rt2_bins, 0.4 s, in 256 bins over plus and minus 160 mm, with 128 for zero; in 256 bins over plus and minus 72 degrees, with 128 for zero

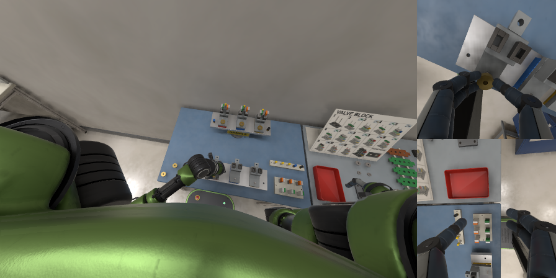R 240 -570 257, 7 -16 -98, -100 -6 -6, 69, tips 0 -44 146, 12 42 147, -12 42 147. L 254 9 118, 0 0 -100, 38 -92 0, 20, tips 0 19 145, 12 -17 146, -12 -19 146. Base. Camera 92 10 884, 43 8 -90, 19 -98 0

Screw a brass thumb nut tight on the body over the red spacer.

0 128 128 128 128 128 128 114 128 128 128 128 128 128 128 128 128 128 128 127 127 128 128 245 128 128 128 128 128 128 128 128 128 128 128 128
